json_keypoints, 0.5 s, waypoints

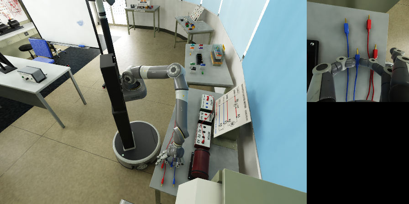R 200 -624 30, -26 -27 -93, -84 53 8, 7, tips 0 -18 157, 30 100 174, 0 13 160, -30 105 172. Base. Camera -4 -1007 1062, 16 70 -70, 97 -25 -3
{"arm": {"points": [232.0, -591.6, 140.8, 211.8, -631.5, 28.7, 188.9, -617.1, 31.0], "thumb": [0.0, -17.7, 157.2], "index": [30.3, 99.5, 174.4], "middle": [0.0, 12.8, 160.3], "ring": [-30.3, 105.0, 172.3]}, "base": [0.0, 0.0, 0.000]}

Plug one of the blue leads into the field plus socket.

{"arm": {"points": [267.4, -555.7, 195.1, 252.6, -575.9, 77.3, 236.6, -564.0, 79.0], "thumb": [0.0, -9.7, 153.2], "index": [30.3, 94.2, 176.6], "middle": [0.0, -2.2, 151.8], "ring": [-30.3, 107.3, 171.1]}}
